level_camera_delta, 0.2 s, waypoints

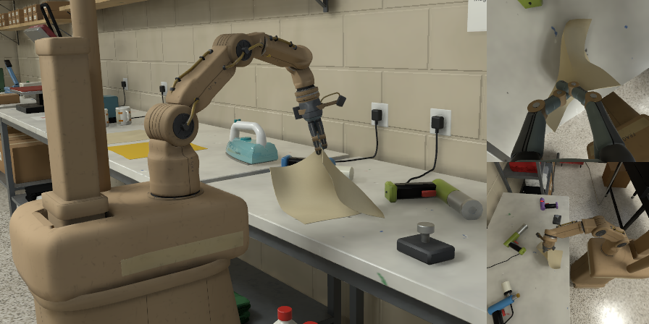R 187 278 1492, 24 97 -2, -6 -1 -100, 0, tips 0 1 119, 10 -9 118, -10 11 124. Camera 445, -1 20 98, 100 4 0

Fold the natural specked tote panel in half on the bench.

R502512517501500500500t500521484i500490493m500472484
